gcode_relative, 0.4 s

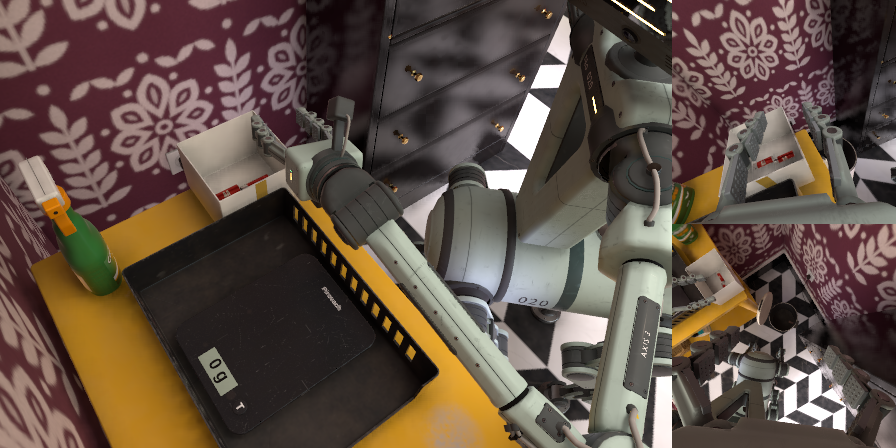R 480 -124 1164, 33 8 -94, 2 -100 -8, 116. L 562 156 945, 56 -77 -30, -83 -55 -13, 55. Camera 426 675 1466, 6 -57 -82, -99 -16 4

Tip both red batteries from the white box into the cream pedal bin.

T2 G91 G1 X6.4 Y-9.9 Z-1.8 A0.0 B6.6 C8.2 S55.3
